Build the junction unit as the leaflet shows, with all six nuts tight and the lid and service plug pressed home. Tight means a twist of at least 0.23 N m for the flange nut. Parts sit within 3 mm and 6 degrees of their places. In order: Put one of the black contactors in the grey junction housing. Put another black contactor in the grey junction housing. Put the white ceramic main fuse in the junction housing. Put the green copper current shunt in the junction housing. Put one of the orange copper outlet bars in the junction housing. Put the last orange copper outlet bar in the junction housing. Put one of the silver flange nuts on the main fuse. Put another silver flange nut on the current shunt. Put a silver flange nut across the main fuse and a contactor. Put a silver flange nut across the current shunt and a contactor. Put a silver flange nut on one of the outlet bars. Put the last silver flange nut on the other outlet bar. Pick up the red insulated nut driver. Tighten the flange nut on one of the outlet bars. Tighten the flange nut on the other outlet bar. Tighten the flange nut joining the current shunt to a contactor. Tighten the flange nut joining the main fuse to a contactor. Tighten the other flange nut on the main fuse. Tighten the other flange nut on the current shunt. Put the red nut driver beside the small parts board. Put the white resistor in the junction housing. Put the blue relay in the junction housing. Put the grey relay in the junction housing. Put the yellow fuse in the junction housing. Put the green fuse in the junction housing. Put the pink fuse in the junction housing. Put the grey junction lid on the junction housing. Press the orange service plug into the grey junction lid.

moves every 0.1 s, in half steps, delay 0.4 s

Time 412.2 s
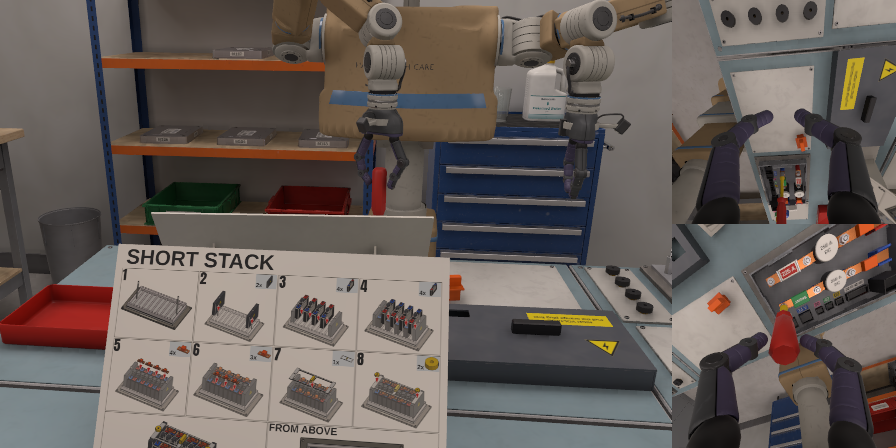C519 R522577557500600500408500539038t500473646i500527646e482472579 L614576538500600500486500401024t500520646i500480646e655489567

R497498503500386500500e498504496
R497498503500386500500
R499498502501388498500
R497496503500394500500
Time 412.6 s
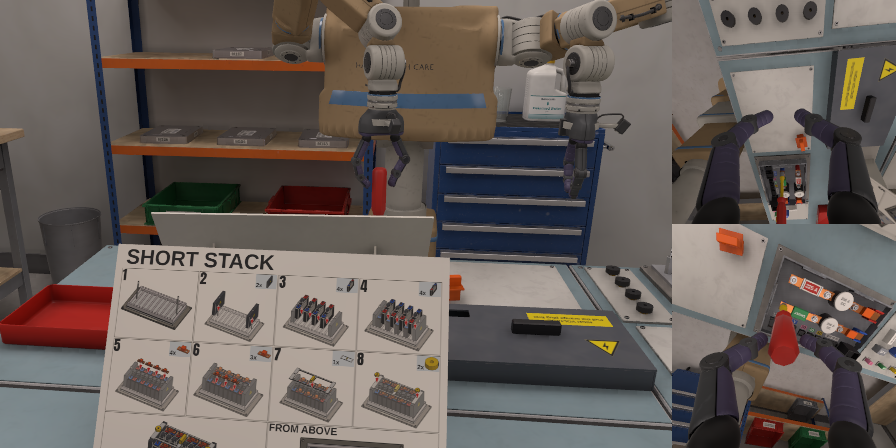C519 R522577557500600500409500458038t500473646i500527646e482472579 L614576538500600500486500401024t500520646i500480646e655489567

R497496503500432500500
hold
hold
hold
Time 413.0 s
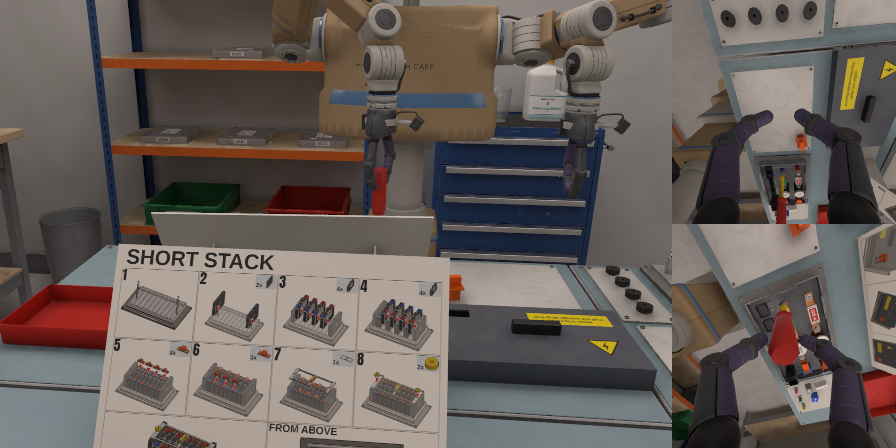C519 R521578557500600500471500404038t500473646i500527646e483470580 L614576538500600500486500401024t500520646i500480646e655488566

R499498502498500499500t500511500i500489500
Rt500507498i500489497
Rt500503500i500496500
R497496503t500505499i500493498
